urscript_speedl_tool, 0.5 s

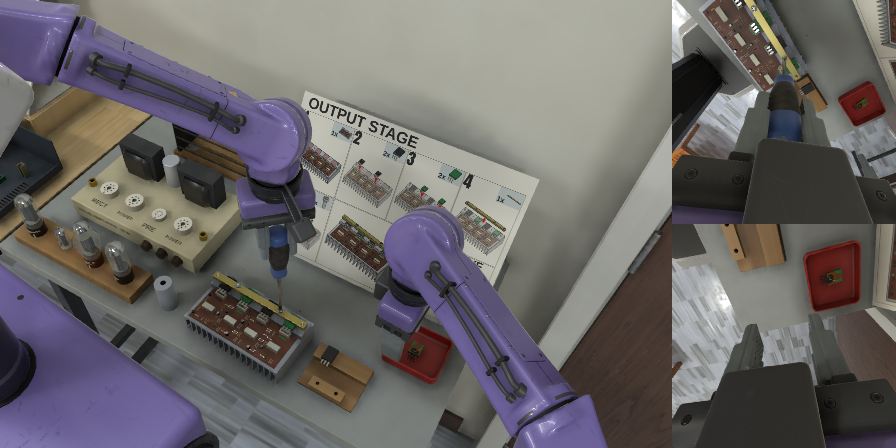R 122 735 422, 0 100 0, 54 0 84, 46. L -55 666 524, -1 100 1, 97 1 25, 29. Base. Camera 1709, 3 76 65, 100 -4 0

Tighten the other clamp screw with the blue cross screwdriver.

speedl(in_tool([0.000, 0.000, 0.000, 0.00, 0.00, 0.00]), a=5) # right
rq_move(130) # right
speedl(in_tool([0.001, -0.001, 0.000, -0.03, 0.00, 2.22]), a=5) # left
rq_move(255) # left
set_base([0.000, 0.000, 0.000])
